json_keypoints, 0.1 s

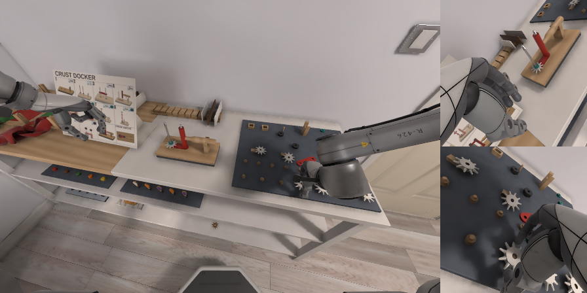R 436 -294 20, 0 0 -100, 95 -31 0, 28, tips 15 20 122, 17 82 124, 7 47 80, -11 43 71. L 511 406 204, 0 0 -100, -78 62 0, 30, tips 15 -28 135, 26 -74 136, 7 -74 135, -11 -44 71. Base. Head 0 46. Camera 135 1 530, 70 0 -72, 0 -100 0
{"right": {"points": [436.2, -293.8, 140.0, 413.1, -286.2, 20.0, 459.2, -301.4, 20.0], "thumb": [14.6, 19.7, 122.2], "index": [16.6, 81.9, 123.6], "middle": [6.8, 46.8, 80.3], "ring": [-10.7, 43.1, 71.0]}, "left": {"points": [510.5, 406.6, 323.7, 491.2, 421.8, 203.6, 530.2, 390.7, 203.8], "thumb": [14.7, -27.6, 134.7], "index": [25.5, -73.7, 135.9], "middle": [6.7, -73.5, 135.4], "ring": [-10.9, -43.7, 71.0]}, "base": [0.0, 0.0, 0.000], "head": [0.002, 0.797]}

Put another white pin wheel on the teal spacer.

{"right": {"points": [436.2, -293.8, 139.9, 414.2, -286.5, 19.9, 458.1, -300.9, 19.9], "thumb": [14.6, 21.7, 122.1], "index": [16.6, 77.9, 123.6], "middle": [6.8, 47.5, 80.3]}, "left": {"points": [510.8, 406.7, 323.5, 491.5, 421.8, 203.5, 530.4, 390.8, 203.6], "thumb": [14.9, -27.6, 134.7], "ring": [-10.9, -43.8, 71.0]}, "base": [0.1, 0.2, 0.000], "head": [0.003, 0.797]}
